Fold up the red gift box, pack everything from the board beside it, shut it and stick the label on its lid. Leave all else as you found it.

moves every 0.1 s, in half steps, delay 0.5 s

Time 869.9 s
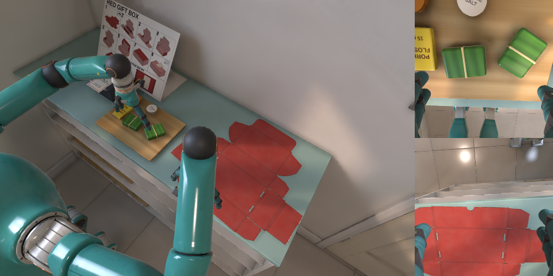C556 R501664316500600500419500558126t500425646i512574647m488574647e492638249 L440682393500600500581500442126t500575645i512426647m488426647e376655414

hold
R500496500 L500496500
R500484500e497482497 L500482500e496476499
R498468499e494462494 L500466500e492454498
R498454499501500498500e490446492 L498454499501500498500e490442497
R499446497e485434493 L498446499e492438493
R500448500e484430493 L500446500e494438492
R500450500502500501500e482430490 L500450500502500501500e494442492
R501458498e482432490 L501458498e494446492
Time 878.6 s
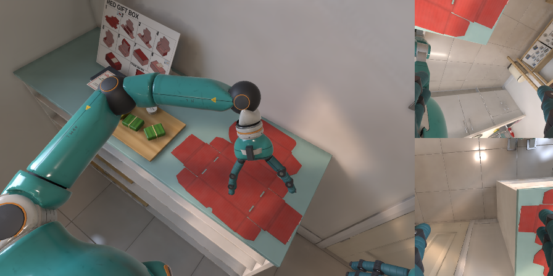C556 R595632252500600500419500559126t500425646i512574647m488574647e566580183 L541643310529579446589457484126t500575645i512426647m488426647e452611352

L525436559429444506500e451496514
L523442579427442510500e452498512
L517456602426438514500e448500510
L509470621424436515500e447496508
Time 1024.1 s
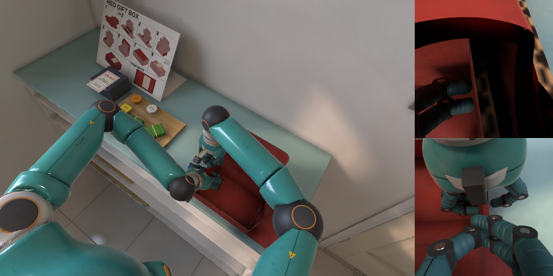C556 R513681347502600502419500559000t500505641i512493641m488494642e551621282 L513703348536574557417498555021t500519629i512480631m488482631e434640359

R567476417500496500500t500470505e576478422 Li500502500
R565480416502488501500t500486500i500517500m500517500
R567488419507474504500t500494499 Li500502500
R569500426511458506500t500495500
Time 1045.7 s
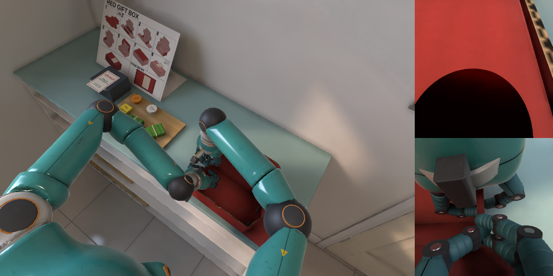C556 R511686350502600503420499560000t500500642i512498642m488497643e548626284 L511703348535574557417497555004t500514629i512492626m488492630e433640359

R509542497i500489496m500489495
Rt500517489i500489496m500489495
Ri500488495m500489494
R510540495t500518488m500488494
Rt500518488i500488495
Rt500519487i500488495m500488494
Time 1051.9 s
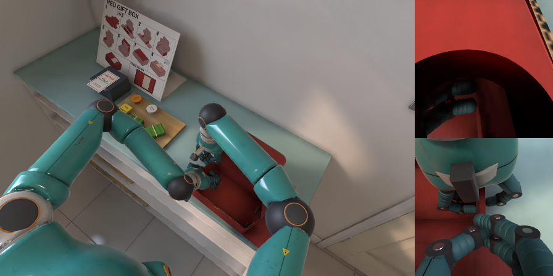C556 R511681350502600503420500559000t500503642i512496643m488495643e548622284 L511703349536574557417498555014t500516629i512485630m488485630e433640359

R500504500
R500506500
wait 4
Li500501499
Lt500504500i500497499m500496500
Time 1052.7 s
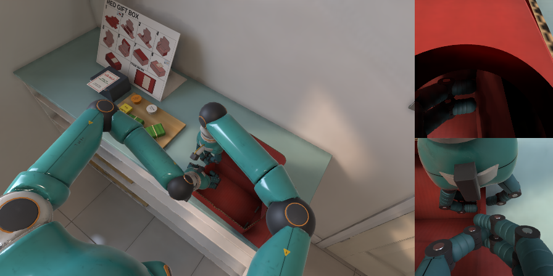C556 R511681349502600503420500559000t500503642i512496643m488495643e548622284 L511703349536574557417498555014t500516630i512485631m488485630e433640359

L500502500t500505500i500496499
L503500499t500505500i500495500
L503498499t500502500
L502498501i500498500
L502498501i500499500
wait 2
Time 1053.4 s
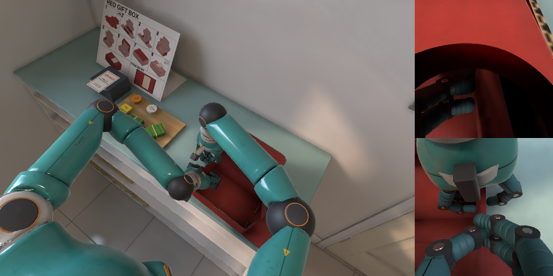C556 R511681349502600502420500559000t500503642i512496643m488495643e548622284 L511703349536574557417498555019t500519630i512482630m488482630e433640359

Li500501500
hold
hold
Li500502501
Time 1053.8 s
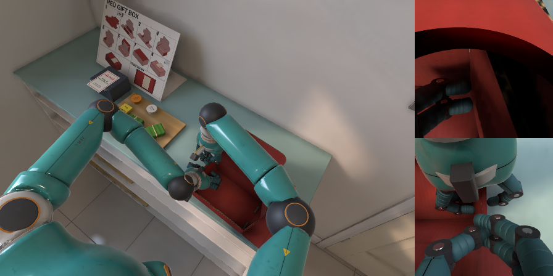C556 R511681349502600502420500559000t500503642i512496643m488495643e548622284 L512703348536574557417498555024t500521630i512479630m488481631e433640359

L500502500
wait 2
Li500501500
hold
L500502500
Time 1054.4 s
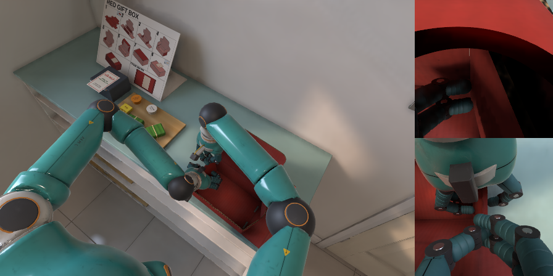C556 R511681349502600502420500559000t500503642i512496643m488495643e548622284 L512703348536574557417498555023t500521630i512480631m488481631e434640359

hold
Li500501499
Lt500499500
hold
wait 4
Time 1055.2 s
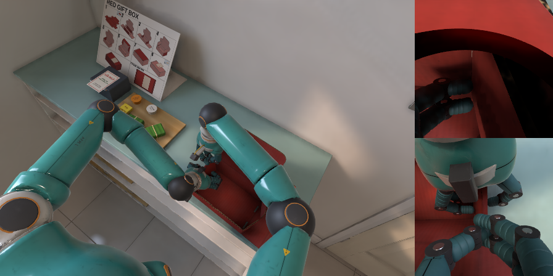C556 R511681349502600502420500559000t500503642i512496643m488495643e548622284 L512703348536574557417498555023t500521630i512481631m488481631e434640359

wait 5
Li500500501
Li500500501
Lt500499499i500499500
Li500500499
hold
hold
hold
Li500501500
hold
hold
hold
hold
Lt500500501
hold
hold
hold
Li500501500
Lt500500499
Li500502500
hold
hold
Li500501500
hold
Lt500499500
hold
hold
hold
hold
Li500500499
Li500500499
Li500500499
Li500500501
hold
hold
Li500501500
hold
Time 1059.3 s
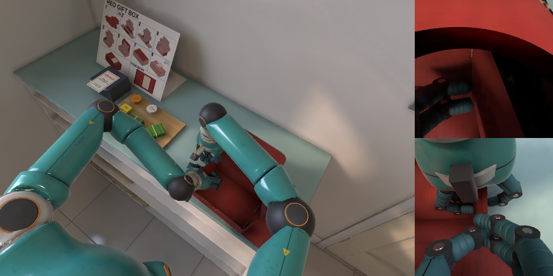C556 R511681350502600502420500559000t500503642i512496643m488495643e548623284 L512703348536574557417498555023t500521630i512480630m488481631e434641359

hold
hold
hold
Li500501499
hold
hold
hold
hold
hold
hold
hold
hold
hold
hold
hold
hold
hold
hold
hold
hold
Li500501500
hold
hold
hold
hold
hold
Lt500499499
hold
hold
Lt500499500
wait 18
Lt500500499
Lt500500499
Lt500499500
Lt500499500
hold
hold
hold
R498510506500504500500 L497500501m500501500
R497518510500508500500 L497502503t500493497i500506498m500506498
R498520508 L499504504t500486492i500512494m500511494
R499518504 L499502504t500482489i500516492m500514492
R499516502 L499502504t500487492i500511494m500510495
R499514502 Lt500491496i500506499m500509497
R500514500 Lt500494498i500503500m500506499
R501516498t500519487i500485492m500485492 Lt500497500i500500502m500503500
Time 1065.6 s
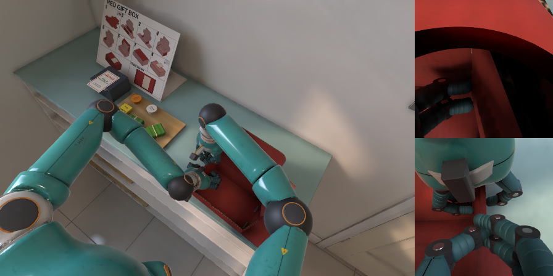C556 R511682350502600502421500561000t500503642i512496643m488495643e547624284 L512703348536574557417498555022t500520629i512481631m488481630e433641359

R501516498t500517489i500487493m500487493 Lt500499500i500498502m500502500
R503520499t500514491i500489495m500489494 Lt500501501i500498502m500501500
Ri500490496m500490495 Lt500502501i500497501m500501500
Rt500513491i500490496m500490495 Lt500502501m500500499
